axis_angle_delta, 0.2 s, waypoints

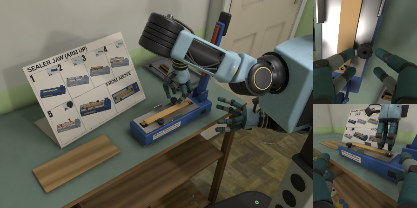R 206 196 92, 56 83 -2, 83 -56 1, 112, tips 19 -66 131, 19 66 131, -19 66 131, -19 -66 131. L 370 290 85, 0 0 -100, 88 48 0, 32, tips 19 25 131, 19 -24 131, -19 -24 131, -19 24 131. Base. Camera -430 750 757, 71 -33 -62, -39 -92 4

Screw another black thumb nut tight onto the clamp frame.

right position: 0.0 0.0 0.0; rotation: -0.27 -0.93 0.23 0.1; thumb: 0.0 0.0 0.0; index: 0.0 0.0 0.0; middle: 0.0 0.0 0.0; ring: 0.0 0.0 0.0
left position: 0.8 0.6 0.0; rotation: 0.00 0.00 1.00 27.0; gripper: 3.3; thumb: 0.0 0.0 0.0; index: 0.0 0.0 0.0; middle: 0.0 0.0 0.0; ring: 0.0 0.0 0.0
base: 0.0 0.0 0.0
